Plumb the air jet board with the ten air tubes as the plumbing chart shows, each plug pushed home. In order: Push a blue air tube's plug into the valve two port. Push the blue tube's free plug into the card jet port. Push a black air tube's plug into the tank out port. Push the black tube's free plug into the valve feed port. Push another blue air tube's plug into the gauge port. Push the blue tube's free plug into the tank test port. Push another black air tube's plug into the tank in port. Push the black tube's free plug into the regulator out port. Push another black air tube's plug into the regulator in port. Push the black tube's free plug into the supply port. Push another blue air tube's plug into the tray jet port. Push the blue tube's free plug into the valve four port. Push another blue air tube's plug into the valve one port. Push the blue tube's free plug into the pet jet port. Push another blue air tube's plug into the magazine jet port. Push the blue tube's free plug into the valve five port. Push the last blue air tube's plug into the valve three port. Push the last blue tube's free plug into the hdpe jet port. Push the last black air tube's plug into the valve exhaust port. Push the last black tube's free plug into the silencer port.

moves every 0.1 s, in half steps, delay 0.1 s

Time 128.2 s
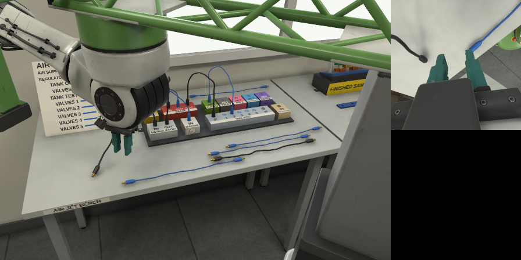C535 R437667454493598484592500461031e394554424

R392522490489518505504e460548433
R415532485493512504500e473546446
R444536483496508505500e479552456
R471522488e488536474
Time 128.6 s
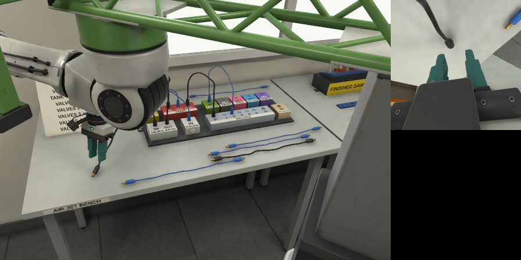C535 R419673451489597478588499452035e387565412

R491506496499502503497
hold
hold
R500498500
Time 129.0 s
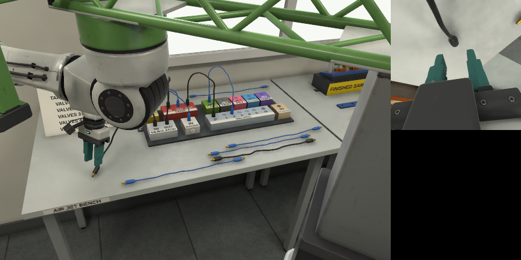C535 R418674450488597478587500451032e386566411

hold
hold
R503520501495496503496
R504538502490496506500
R504546502490498506500e511552521
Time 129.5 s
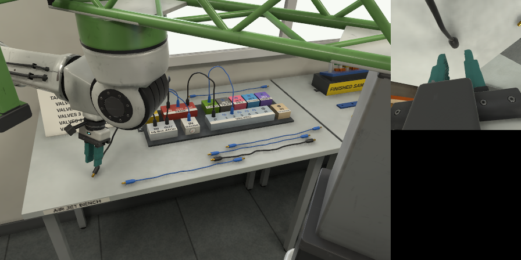C535 R419678451486596474588500453028e388570414

R500538500495498503500e503554498
R498524497
hold
hold
